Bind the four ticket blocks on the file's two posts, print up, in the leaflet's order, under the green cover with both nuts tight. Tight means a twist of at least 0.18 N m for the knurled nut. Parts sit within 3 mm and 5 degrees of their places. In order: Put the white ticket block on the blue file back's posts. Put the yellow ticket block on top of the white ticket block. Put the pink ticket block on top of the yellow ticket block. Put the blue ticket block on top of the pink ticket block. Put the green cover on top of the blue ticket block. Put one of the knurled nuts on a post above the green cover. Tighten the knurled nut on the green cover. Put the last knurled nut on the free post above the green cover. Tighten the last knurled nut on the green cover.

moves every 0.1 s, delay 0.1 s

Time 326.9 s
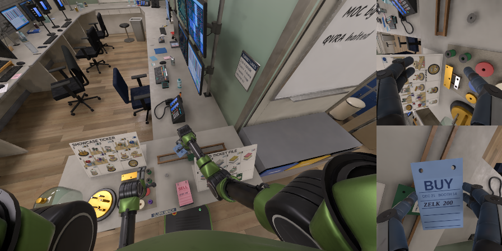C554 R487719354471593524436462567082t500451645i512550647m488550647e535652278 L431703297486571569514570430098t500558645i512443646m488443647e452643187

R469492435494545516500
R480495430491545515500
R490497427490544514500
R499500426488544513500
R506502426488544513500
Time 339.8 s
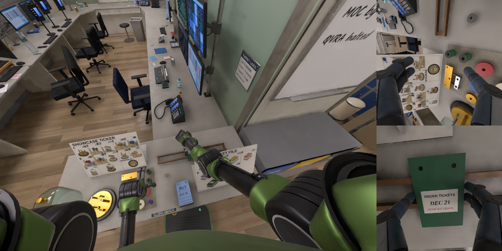C554 R506741356503599487403500477095t500443645i512556647m488556647e524639297 L431704297486571569514570430098t500558645i512443646m488443647e452643186

Rt500502500i500499500m500495500
Rt500505501i500496501m500497501
Rt500515501i500489501m500490501
Rt500524499i500482500m500483500
R501499499t500525499i500481500m500481500
R501498499t500524498i500480499m500480499
R500491500500501500500
R497482501501503501500
R486473503504511502500i500480500
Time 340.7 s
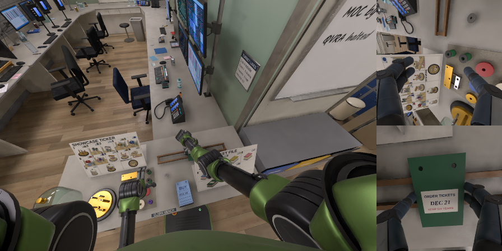C554 R506740357503599487403500477088t500448645i512553646m488553647e524639296 L431704297486571569514570430098t500558645i512443646m488443647e452643186

R474468504508520504500
R460467501513531506500
R452470495515539509500
R451477483515544512500
R453482472513546515500
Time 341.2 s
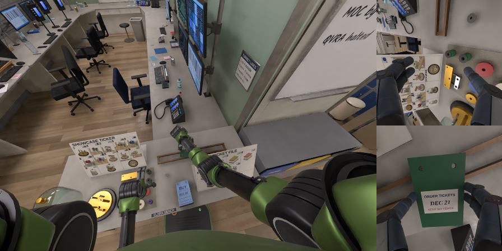C554 R495729358495600500400495507088t500448645i512553647m488553647e524643291 L431704297486571569514570430098t500558645i512443646m488443647e452643186

R460487461510546518500
R465489454507547520500
R472491449503547520500
R478491446499547521500
R485490443495547520500
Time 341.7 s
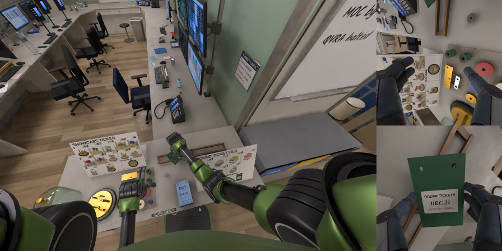C554 R477723342479594525434467568088t500448645i512553647m488553647e530651276 L431703297486571569514570430098t500558645i512443646m488443647e452643187

R491489440492547518500
R498488438489547516500
R503489436487548513500
R509492436486548512500
R513495435485549510500
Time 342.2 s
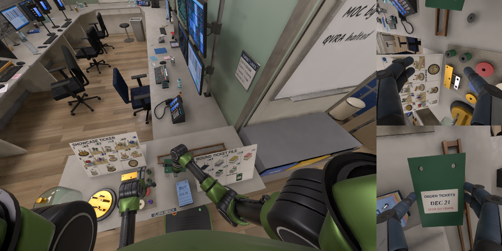C554 R474719320476592530492467594088t500448645i512553647m488553647e545657257 L431704297486571569514570430098t500558645i512443646m488443647e452643187

R517500436486549510500
R521503438486549509500
R527507441487549507500
R533509444487549506500
R539512450488548504500
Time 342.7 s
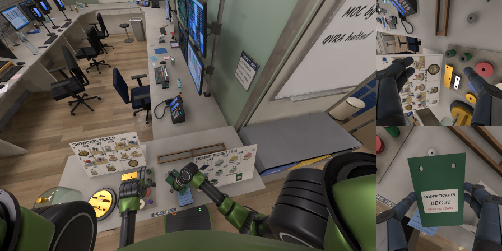C554 R481719295485595526559488580088t500448645i512553647m488553647e564657238 L431703298486571569514570430098t500558645i512443646m488443647e452643187

R543514457489546503500
R538513469491537502500
R530510480493528502500
R518506490496516501500
hold
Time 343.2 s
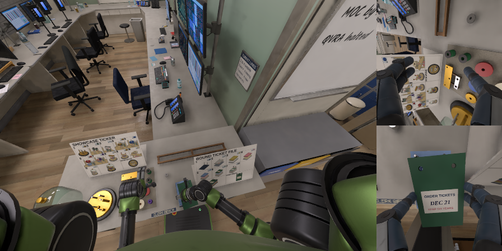C554 R497724278494598517595500531088t500448645i512553647m488553647e584650226 L431703298486571569514570430098t500558645i512443646m488443647e451643187

hold
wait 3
R500500500
hold
R499501501
hold
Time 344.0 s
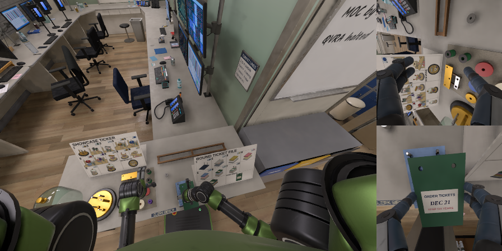C554 R499725278495598517596500527088t500448645i512553647m488553647e586649224 L431703298486571569514570430098t500558645i512443646m488443647e452643187

hold
hold
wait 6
R495499503499500500500
R489500507498500500500
R482500511497501499500
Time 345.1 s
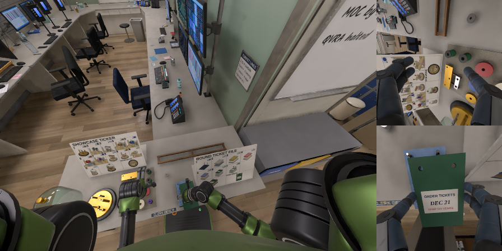C554 R498725278495599516596500527088t500448645i512553647m488553647e585649224 L431703298486571569514570430098t500558645i512443646m488443647e452643187

R480501513497501499500
R482501512
R487502509498500499500
R493502505
R496501502499500500500
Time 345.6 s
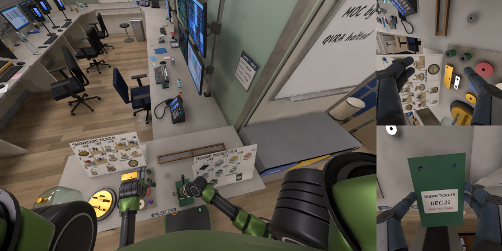C554 R492726282496599513596500526088t500448645i512553647m488553647e578652229 L431703298486571569514570430098t500558645i512443646m488443647e452643187

hold
hold
hold
R501501500
R501503500
R501505500
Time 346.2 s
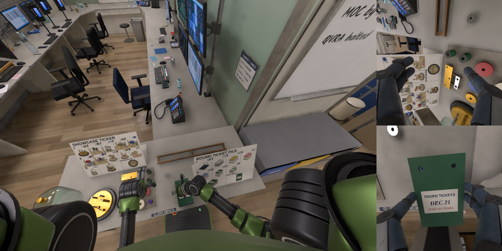C554 R490726283496599512596501526088t500448645i512553647m488553647e577653230 L431703298486571569514570430098t500558645i512443646m488443647e452643187

R500506500
R500505500
hold
hold
hold
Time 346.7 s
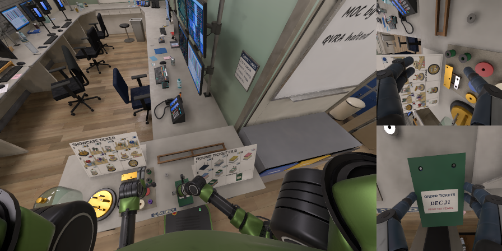C554 R491728283496599512596500526088t500448645i512553647m488553647e577653230 L431703298486571569514570430098t500558645i512443646m488443647e452643187

R500501499
R500503499
R500506499
R500508500
R500508500
R500506500
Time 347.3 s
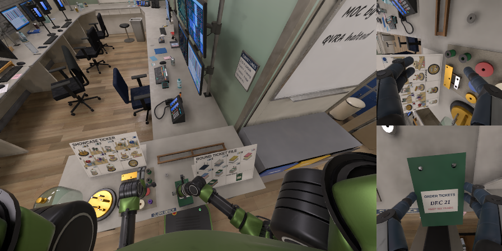C554 R491730283496599512596500526088t500448645i512553646m488553647e576653230 L431703298486571569514570430098t500558645i512443646m488443647e452643187

R500504499
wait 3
Rt500512500i500490500m500490500
Rt500501500i500500501m500500501
Rt500499500i500502500m500501500
Rt500497500i500503500m500503500
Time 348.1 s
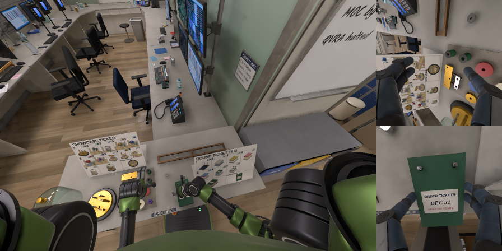C554 R491732283496599512596500526089t500447645i512554646m488554646e576653231 L431703298486571569514570430098t500558645i512443646m488443647e452643187

Rt500496500i500503500m500503500
Rt500492500i500506500m500507500
Ri500504500m500504500
Rt500496500
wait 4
R500494500
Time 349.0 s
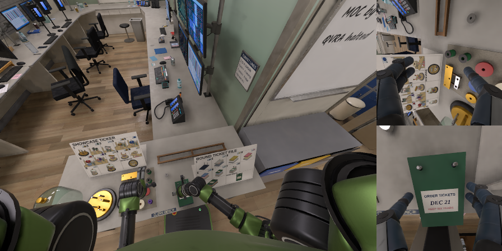C554 R491732282496599512596500526104t500439645i512560647m488560647e576653231 L431703298486571569514570430098t500558645i512443646m488443647e452643187

R500485500
R498477501502494501500
R494475504506483502500
R490477507510469504500
R487480511515456505500
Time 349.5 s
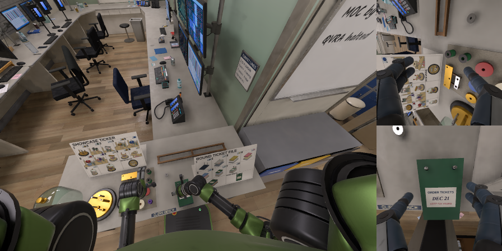C554 R489725283493599515593501536104t500439645i512560647m488560647e577653230 L431703298486571569514570430098t500558645i512443646m488443647e452643187

R486483514518448504500
R487486517520444503500
R489488518522443501500
R490489520523443499500
R491489520524443497500
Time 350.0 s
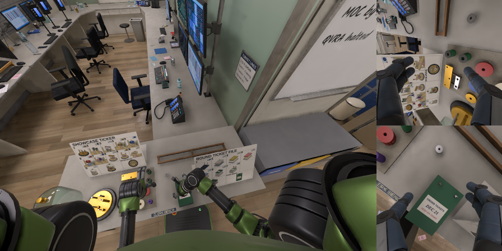C554 R484718290472592528545486588104t500439645i512560647m488560647e571655231 L431703298486571569514570430098t500558645i512443646m488443647e452643187

R491488521525444495500
R491488521525445492500
R491488522526446490500
R490489522527446487500
R491489522528447486500
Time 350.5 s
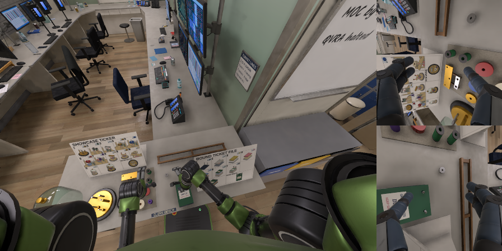C554 R480714299455584531470453583104t500439645i512560647m488560647e564657238 L431703298486571569514570430098t500558645i512443646m488443647e452643187

R491488522529448484500
R491487522530449483500
R491487522530450481500
R491487522531450480500
R491487522531451479500
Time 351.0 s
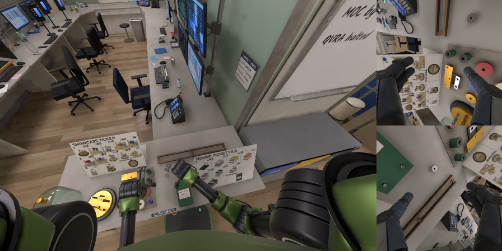C554 R476709308451582530418445516104t500439645i512560647m488560647e559658243 L431703298486571569514570430098t500558645i512443646m488443647e452643187

R491487522531451478500
R490487522532452477500
R491487522532453476500
R492488520530458478500
R493490516525465481500
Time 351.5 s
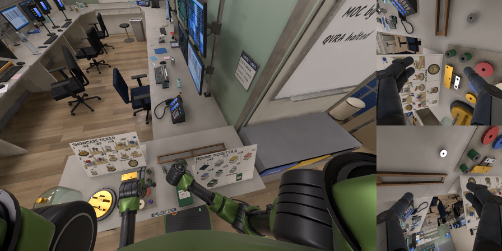C554 R472704317454583533419477446104t500439645i512560647m488560647e558658245 L431704298486571569514570430098t500558645i512443646m488443647e452643187

R495493511518476487500
R498496505510487493500
hold
R500499500
hold
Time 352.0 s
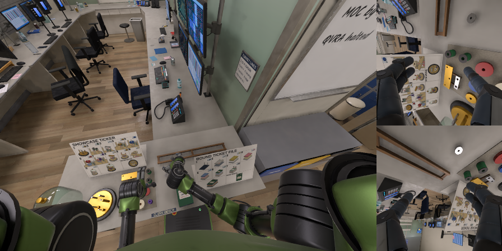C554 R470701321458582538441507420104t500439645i512560647m488560647e559658245 L431703298486571569514570430098t500558645i512443646m488443647e452643187

hold
B499502501
B497506502
B493514504
B489521507
B485529510
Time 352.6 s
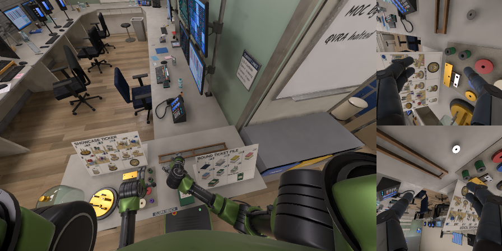C554 R469701321457582538441507420104t500439645i512560647m488560647e559658244 L430703297486571569513570430098t500558645i512443646m488443647e451643187

B482536512
B479543513
B476548515
B473553518
B471557519
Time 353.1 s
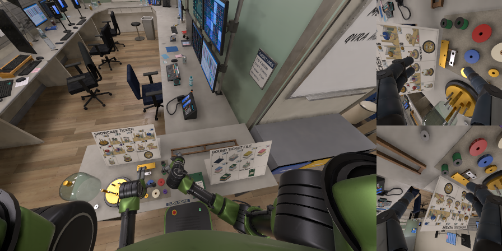C554 R470701321457582538441507420104t500439645i512560647m488560647e562658245 L431703297486571569514570430098t500558645i512443646m488443647e454643188

B469560520
B467563521
B466566522
B466567522
B466567522
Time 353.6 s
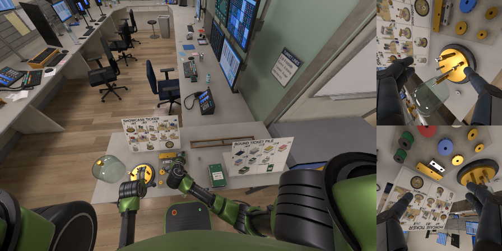C554 R470701321457582538441507420104t500439645i512560647m488560647e559658244 L431703297486571569514570430098t500558645i512443646m488443647e451643187

B466567522
B466566522
B467563521
B469559520
B472555519
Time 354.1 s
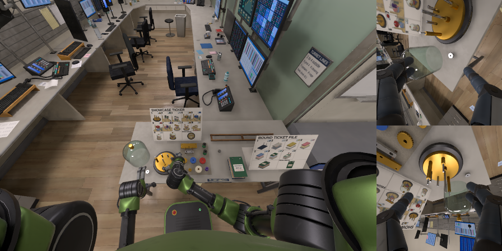C554 R470701321458582538441507420104t500439645i512560647m488560647e563658246 L431704298486571569514570430098t500558645i512443646m488443647e455643189

R503500500 B474551517
B477546515
B480540513
B483533511
B487526509
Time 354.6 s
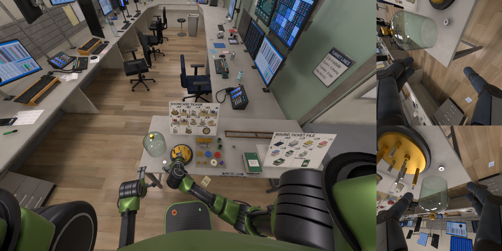C554 R471701322458582539441507420104t500439645i512560647m488560647e562658246 L432704298486571569514570430098t500558645i512443646m488443647e454643189

B491519506
B495512504
hold
hold
hold
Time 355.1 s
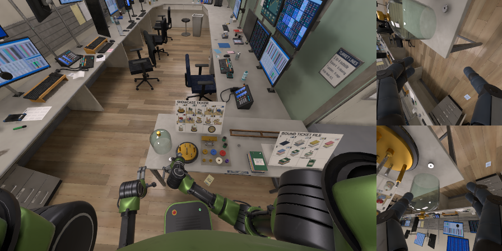C554 R471701322458582539441507420104t500439645i512560647m488560647e561658245 L432704298486571569514570430098t500558645i512443646m488443647e452643188

hold
hold
hold
R494507503499498499500t500507500i500494500m500494500
R489517510498496497500t500513500i500488500m500488500
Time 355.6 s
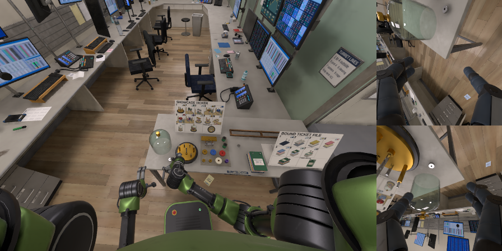C554 R470701321457582538441507420104t500439645i512560647m488560647e559658245 L431703298486571569514570430098t500558645i512443646m488443647e452643187

R481530518495493494500t500513500i500488500m500488500
R475539524493492491500t500513500i500488500m500488500
R474547530488492485500t500513500i500488500m500488500
R478550533484493480500t500513500i500488500m500488500
R488547535479495476500t500512500i500488500m500488500
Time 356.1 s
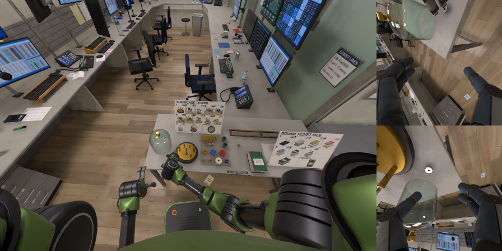C554 R463713328463588529449506414071t500456645i512545647m488545647e547658251 L431703298486571569514570430098t500558645i512443646m488443647e452643187

R498542533477497474500t500505500i500489500m500489500
R504532528479499477500t500505500i500495500m500495500
R506522521484499482500t500500501i500499500m500499500
R506512512490500489500t500507499i500497499m500496499
Rt500502500i500498500m500498500
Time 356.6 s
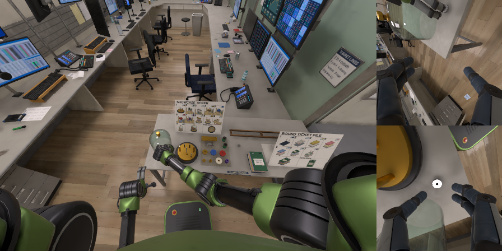C554 R461731340493600500453497412048t500467645i512532647m488532647e522649272 L431704297486571569514570430098t500558645i512443646m488443647e452643187

Rt500508498i500493499m500493499
Rt500499500i500499500m500499500
hold
Rm500502501
hold
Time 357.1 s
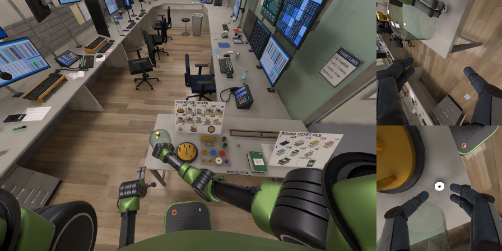C554 R462732341498600496453496412042t500470645i512529646m488529646e518647277 L431704297486571569514570430098t500558645i512443646m488443647e452643187

R500501499
R500508499
R500517499
R500524499
R500527499
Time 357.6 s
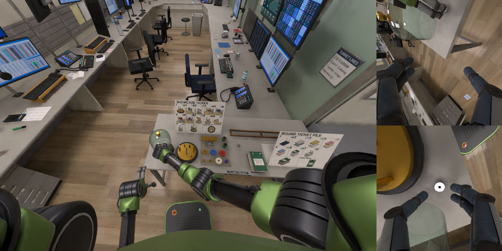C554 R462735341498600496453496412043t500469645i512530646m488530647e517646277 L431704297486571569514570430098t500558645i512443646m488443647e452643187

R500522499
R500516499
hold
hold
R501500499
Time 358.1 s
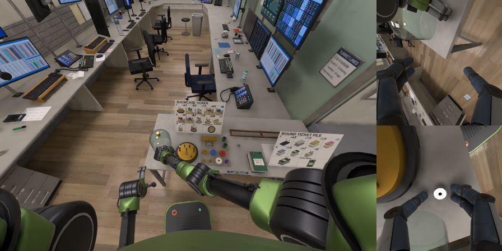C554 R462743341498600496453496412043t500469645i512530646m488530647e512642281 L431704297486571569514570430098t500558645i512443646m488443647e452643187

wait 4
R501499499
hold
R502499498
hold
hold
hold
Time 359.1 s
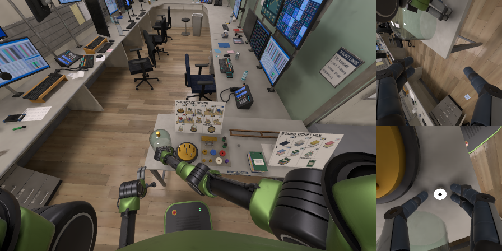C554 R462743341498600496453496412043t500469645i512530646m488530647e512642281 L431704297486571569514570430098t500558645i512443646m488443647e452643187

R501499500t500503501i500497501m500495500
R501499500500501500500t500511501i500489501m500487500
Rt500511500i500489500
R501499500500502500500t500513500i500487500m500487500
R501499499500502500500t500503499i500497499m500497499
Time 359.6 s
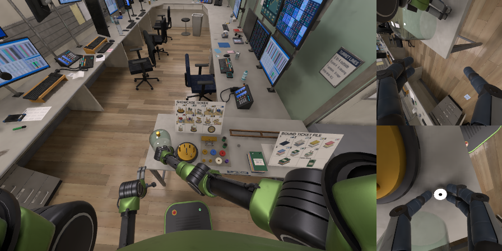C554 R462743341498600496453496412027t500477646i512522647m488521647e512642281 L431704297486571569514570430098t500558645i512443646m488443647e452643187

R501497499500502500500t500507498i500494499m500494498
R501492498500503501500t500511495i500492497m500491496
R500486498501505501500t500514494i500490496m500489496
R498483494505516504500m500489496
R497484489509528507500t500513495i500490496m500488496
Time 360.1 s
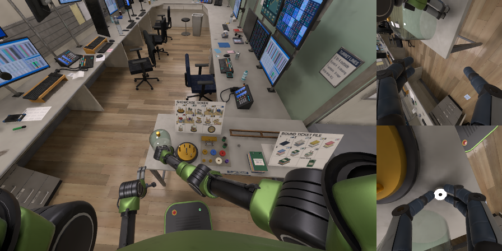C554 R462741341497600496449495414016t500483644i512517646m488517646e513643280 L431704297486571569514570430098t500558645i512443646m488443647e452643187

R500487482513541511500
R507489478514548513500i500489496m500487495
R523489475514548514500t500513495
R540489474512542512500
R555489477510531508500
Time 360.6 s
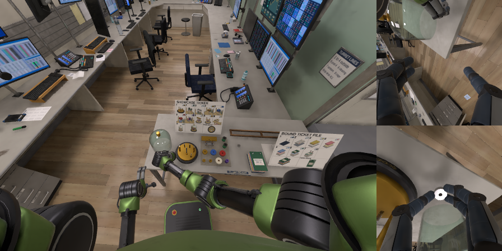C554 R464735334485597520410495456016t500484644i512517646m488516646e521650271 L431704297486571569514570430098t500558645i512443646m488443647e452643187

R563490481507520504500
R568491486505510500500
R569491490503503498500
R570491495502499496500
R569492500501496496500
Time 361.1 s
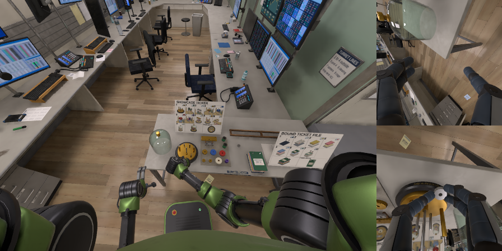C554 R490731329487594531403494477016t500484644i512517646m488516646e543657256 L431703297486571569514570430098t500558645i512443646m488443647e452643187

R569492504500494495500
R569492508500493495500
R569492511499492495500
R569493514499491496500
R568494516499491496500
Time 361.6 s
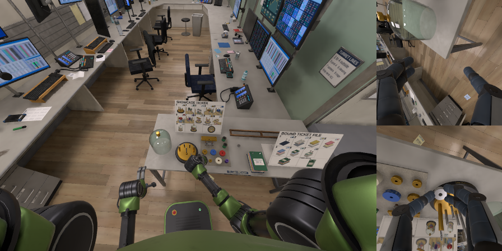C554 R518728332490595530405500469015t500484644i512517646m488516646e557658243 L431703298486571569514570430098t500558645i512443646m488443647e452643187

R568494517499491496500
R567494517498491495500
R567495517498492495500
R568495517497493495500
R568496517497493495500
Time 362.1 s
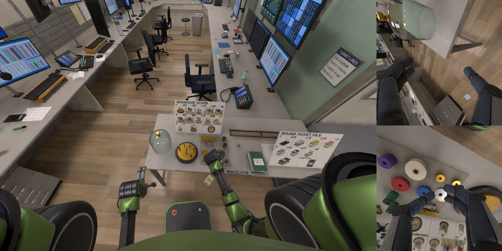C554 R546726339491596525410503457015t500484644i512517646m488516646e556657235 L431703298486571569514570430098t500558645i512443646m488443647e452643187

R568496517496493495500
R568496517495493495500
R568497517494493496500
R569497518493492496500
R569497518492491497500
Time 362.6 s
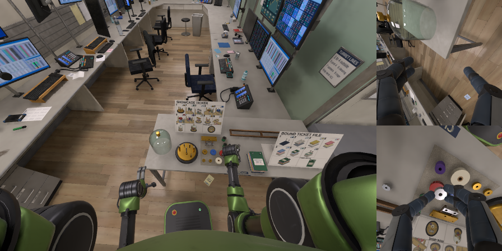C554 R573724346494598517415504448015t500484644i512516646m488516646e552658241 L431703298486571569514570430098t500558645i512443646m488443647e452643187

R569496518492491497500
R569496516492491497500
R568497516492491498500
R566497514492491498500
R563498513492491499500
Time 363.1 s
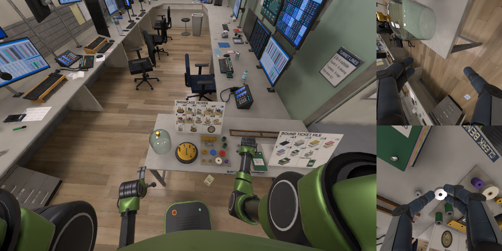C554 R601724353496600505423500437015t500484644i512516646m488516646e556658258 L431703297486571569514570430098t500558645i512443646m488443647e452643187

R551498510494493499500
R538498507496495500500
R521499503498497500500
hold
hold
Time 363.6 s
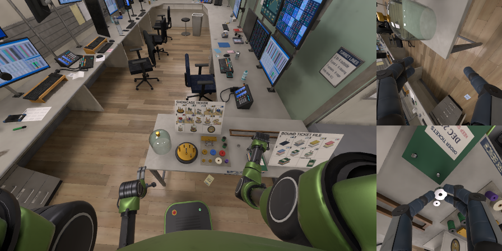C554 R619724356496600497428495431015t500484644i512516646m488516646e565654271 L431703297486571569514570430098t500558645i512443646m488443647e451643187

R499498499500500499500
R499498499
hold
hold
hold
hold
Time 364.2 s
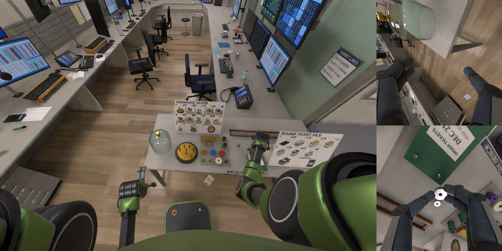C554 R619723356496600497428495430015t500484644i512516646m488516646e566654272 L431703297486571569514570430098t500558645i512443646m488443647e451643187

R498499498
hold
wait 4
Rt500512496i500488496m500486495
hold
hold
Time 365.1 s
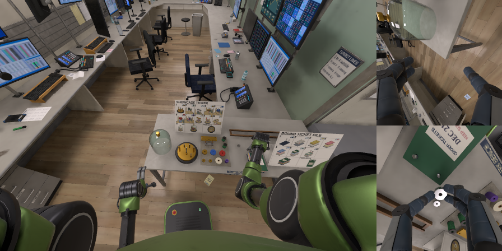C554 R619723356496600497428495430015t500484644i512516646m488516646e566654271 L431703297486571569514570430098t500558645i512443646m488443647e451643187

hold
R503499495
R507499491
R511499487
R513499486
